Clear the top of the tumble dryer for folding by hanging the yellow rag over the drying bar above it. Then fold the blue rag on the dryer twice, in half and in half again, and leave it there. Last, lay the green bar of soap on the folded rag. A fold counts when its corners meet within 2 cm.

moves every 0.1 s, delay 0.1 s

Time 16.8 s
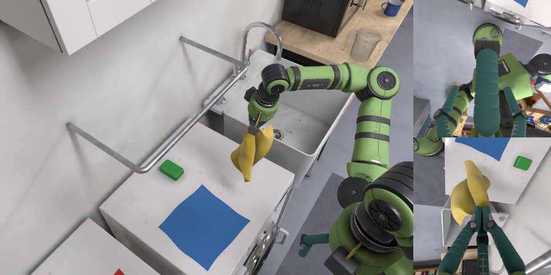C551 R538693421487598512403489477004e615647416 L554633293500600500484500599102e590611244

R481441510504484503500
R472448518503489503500
R461459526502493503500
R457469530502497502500
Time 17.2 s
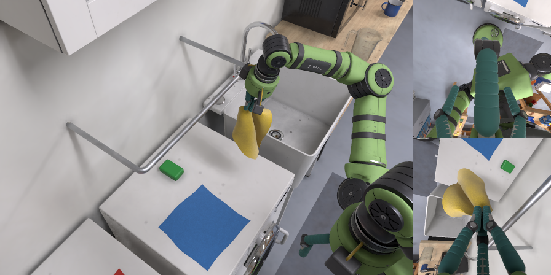C551 R532673425481597514409488460004e609643415 L554633293500600500484500599102e590611244

R466483523
R482493513
hold
R501499501
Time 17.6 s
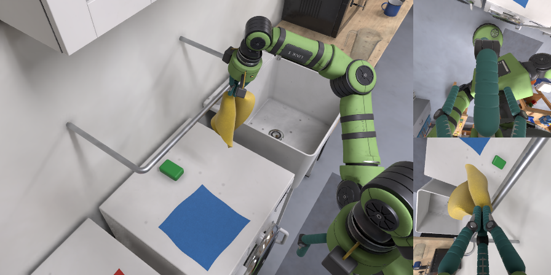C551 R521667432480597515410488458004e596639412 L553633293500600500484500599102e590611244

hold
R500500501500500501500
hold
hold
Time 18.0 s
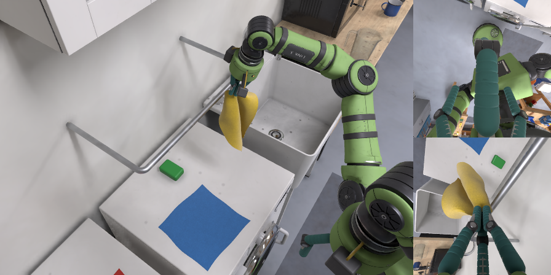C551 R522666432479597515410487458004e596639413 L554633293500600500484500599102e590611244

hold
hold
R501499499
hold
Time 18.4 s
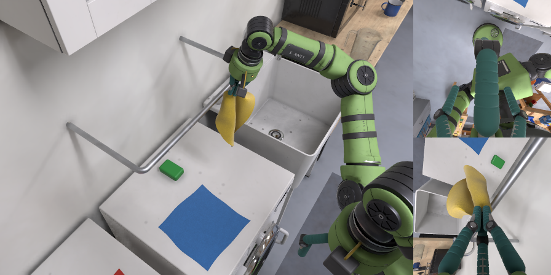C551 R521667432479597515410487458004e597639413 L554633293500600500484500599102e590611244

hold
hold
hold
hold
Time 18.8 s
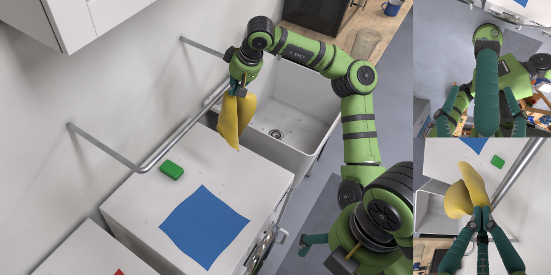C551 R521666432479597515410487458004e597639413 L554633293500600500484500599102e590611244

hold
hold
hold
hold
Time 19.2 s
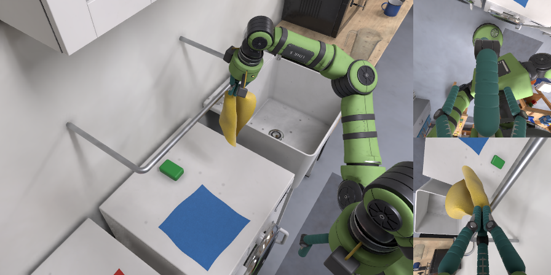C551 R521666432479597515410487458004e597639413 L554633293500600500484500599102e590611244

hold
hold
hold
hold
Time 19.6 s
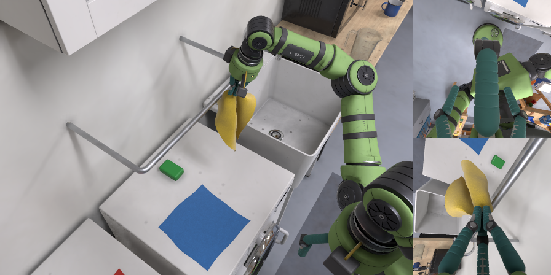C551 R521666432479597515410487458004e597639413 L554633293500600500484500599102e590611244

hold
hold
hold
hold
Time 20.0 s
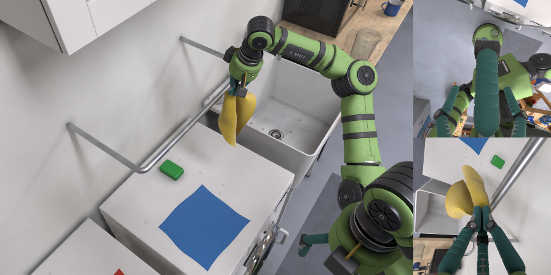C551 R521666432479597515410487458004e597639413 L554633293500600500484500599102e590611244

hold
hold
hold
hold
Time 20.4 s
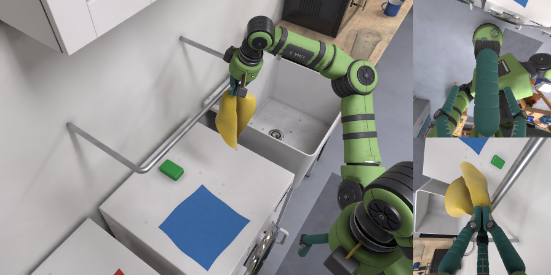C551 R521666432479597515410487458004e597639413 L554633293500600500484500599102e590611244

hold
hold
hold
hold
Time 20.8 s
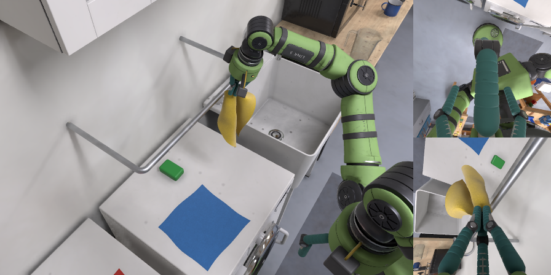C551 R521666432479597515410487458004e597639413 L554633293500600500484500599102e590611244

hold
hold
hold
hold
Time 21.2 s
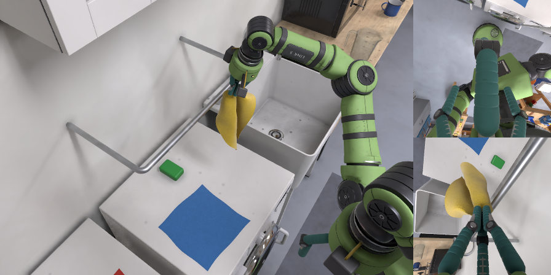C551 R521666432479597515410487458004e597639413 L554633293500600500484500599102e590611244

hold
hold
hold
R484502511501500501500
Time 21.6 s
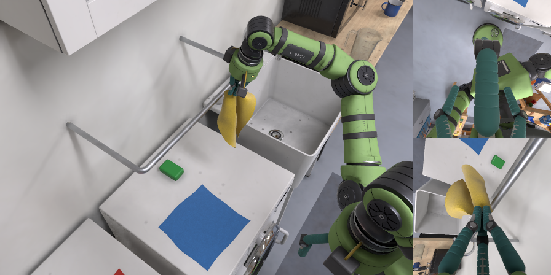C551 R521666432479597515410487458004e597639413 L554633293500600500484500599102e590611244

R469505522
R456509531502500502500
R454512532
R457519530501500501500
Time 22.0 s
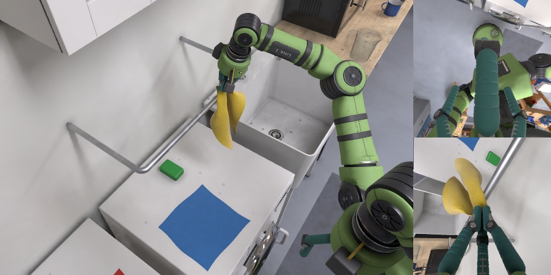C551 R511668439478596516410486458005e588639411 L554633293500600500484500599102e590611244

R464525526499500499500
R473532520497500496500
R481536514496500494500
R487539510495500493500
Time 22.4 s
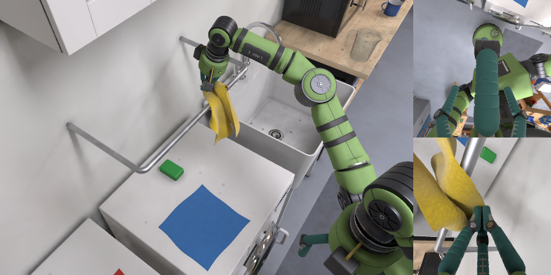C551 R499677447481597514410488458004e571642408 L554633293500600500484500599102e590611244

R491538507495500493500
R495527505496500495500
hold
R499502500
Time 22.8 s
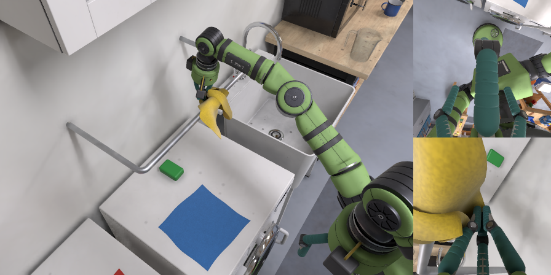C551 R496689450489599508409493459004e558650405 L553633293500600500484500599102e590611244

hold
hold
hold
hold
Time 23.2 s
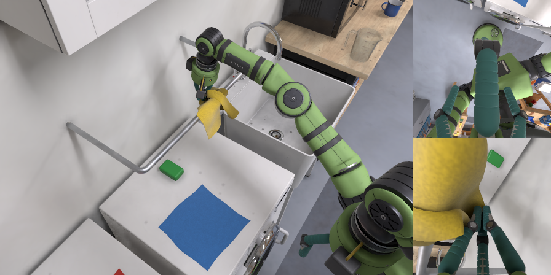C551 R496689449488599508409493459004e557650405 L554633293500600500484500599102e590611244

hold
R500500500500500500531
hold
hold
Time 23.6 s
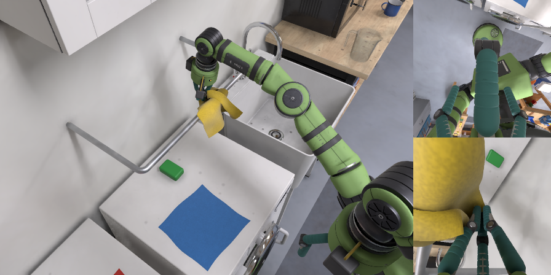C551 R496689450488599508409493459012e557650405 L554633293500600500484500599102e590611244

hold
R500496500501500501503
R501478499504500505500
R504457498507500510504
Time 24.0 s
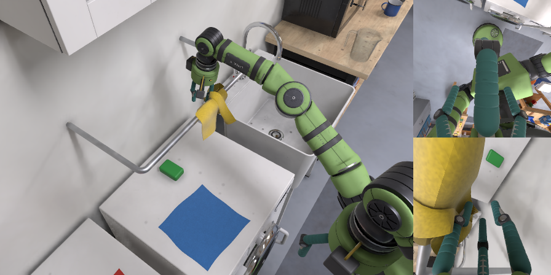C551 R496688450488599509409492459038e558650405 L554633293500600500484500599102e590611244

R509442493510500514500e547472510
R516439488510500514506
R528454477 L502499499
R540472467502500503505
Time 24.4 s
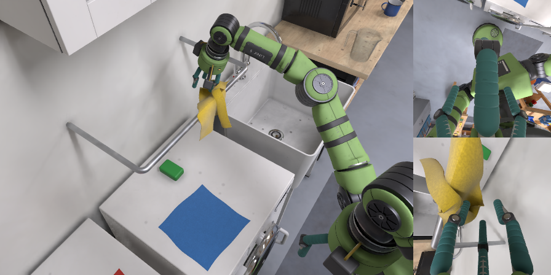C551 R500669447473594519411484457048e572641408 L554633293500600500484500599102e590611244

R549489459498500497500
R553497457496500495507
R554503456495500494500
R553508455495500493504e544506505
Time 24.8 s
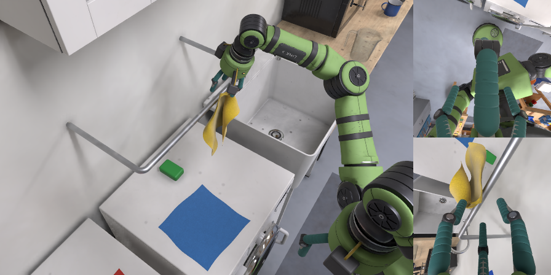C551 R516665433474595519411484457060e592639412 L554633293500600500484500599102e590612245

R546521457494505492500e537505503
R537534461492511492500e528505502
R524550467491516492500e516510505
R513560473490518492505e507512506
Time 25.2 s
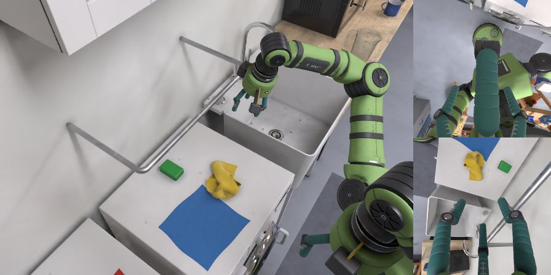C551 R532672419482597514407488465064e606642414 L554633292500600500484500599102e590611244

R506566477490519491500
R504567479491519492503
R501567478491519492500
R498565476492519493500
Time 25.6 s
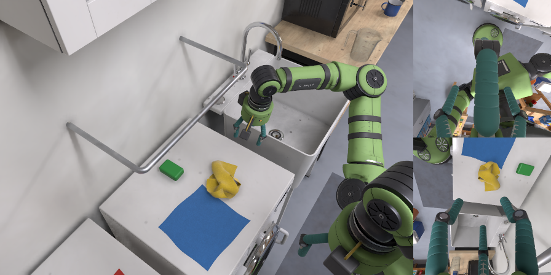C551 R534695411494600506401495489072e607646416 L554633293500600500484500599102e590612245

R490562475494521495500
R482559474497522498500
R474557473498523500500
R469554472499523501500
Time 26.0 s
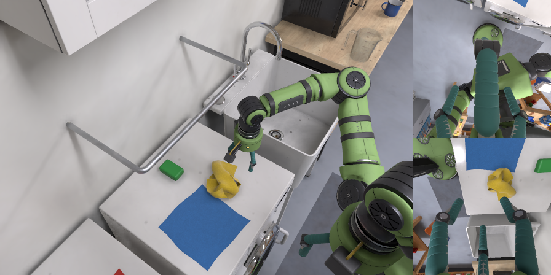C551 R531717402501600501401501514072e599651419 L554633293500600500484500599102e590612245

R471544476499520501500
R477533481500516501500
R482524486500512501500
R485520488500510501500
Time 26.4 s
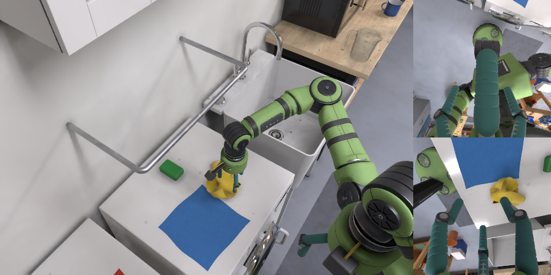C551 R521732394501600500407501537072e585662422 L553633293500600500484500599102e590612245

R485520489500510501500
R484523489500511501500e478501494
R482526488500512500500e471479486
R480528485500512500500e465467479
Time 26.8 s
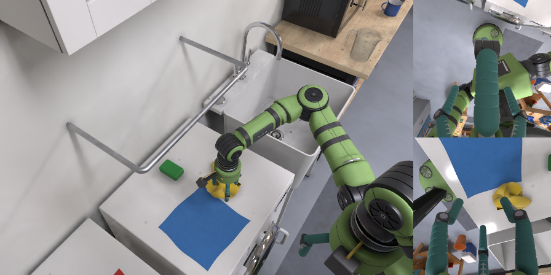C551 R516740390500600500412500548072e578670422 L554633293500600500484500599102e590611244

R478533483500513500500e459474475
R475542483500515501500e454487472
R473552485499514501500
R473560490499510501500
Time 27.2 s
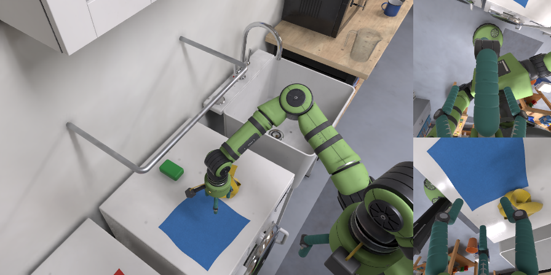C551 R508753384501600501422500562072e564660414 L554633292500600500484500599102e590611244

R476558495
R483545499
R489530501
R493520501e487509490
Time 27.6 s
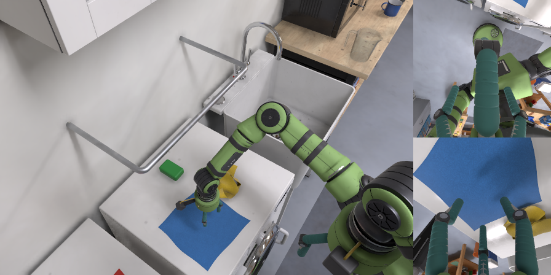C551 R501771382501600500426501567072e548666404 L553633293500600500484500599102e590612245

R494518502e485505486
R496520499499499500500e480498477
R496522499499499499500e471491460
R494516501500500501500e471488456
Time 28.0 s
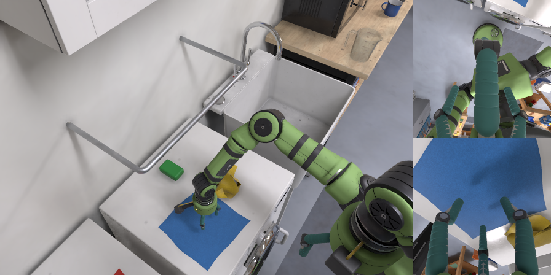C551 R499778382501600499425501567072e543669399 L554633293500600500484500599102e590611244

R493507503e481490468
R495500503e493495487
Re498499497
hold
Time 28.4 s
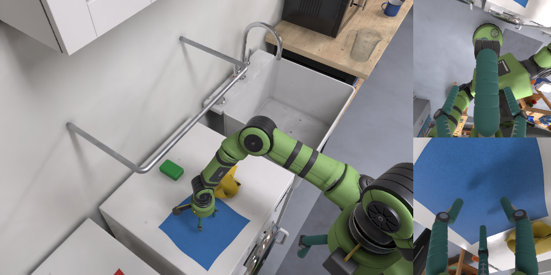C551 R497781383500600500426500567072e536666388 L554633292500600500484500599102e590612245

hold
R500501500501500500500
hold
hold
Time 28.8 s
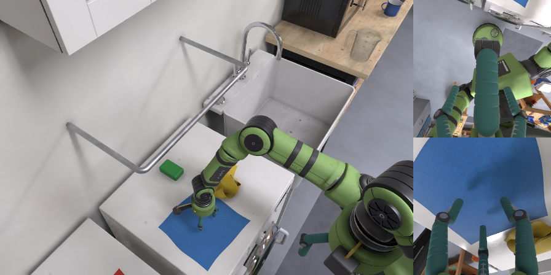C551 R497781383500600500426500567072e535666388 L554633293500600500484500599102e590611244

hold
hold
hold
hold
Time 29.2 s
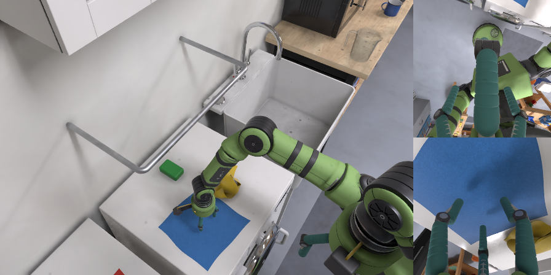C551 R498781383500600500426500567072e535665387 L554633293500600500484500599102e590611244

hold
R509489515500497500493e515494521
R518479531500494500486
R526473545499493500500
R527475548499492499497
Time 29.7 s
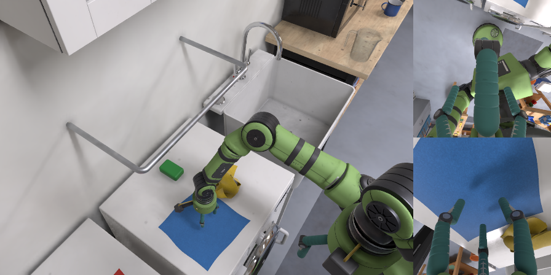C551 R500778387500600501424499565059e539663393 L553633292500600501484499599102e590611244

R527481550
R525486551500496499500
R525493552
R524497554
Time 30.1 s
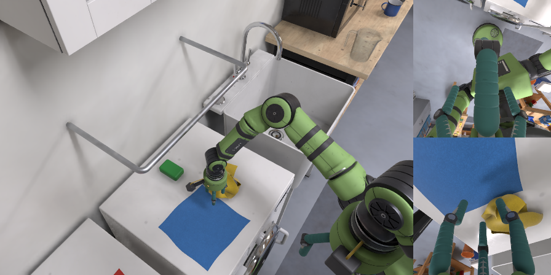C551 R509771405500600499419501559056e553659406 L554633293500600500484500599102e590611244

R524500555
R524501556
R524504555
R524507554501500500495
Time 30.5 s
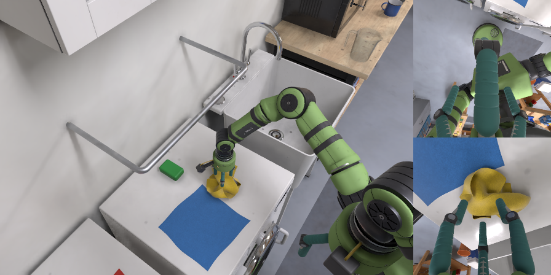C551 R518770424500600499419501558056e566663416 L554633293500600500484500599102e590611244

R523511553
R522513550
R515511535
R508506518
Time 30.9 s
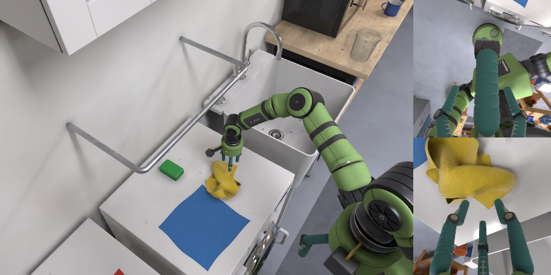C551 R526773442500600499419500558051e574670421 L554633293500600500484500599102e590611244

hold
hold
hold
hold
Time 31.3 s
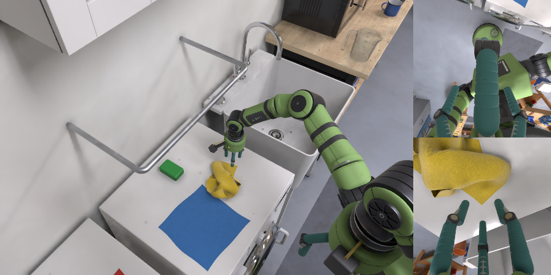C551 R528774447500600499419500558051e575673422 L554633293500600500484500599102e590611244

hold
hold
hold
Re508506503
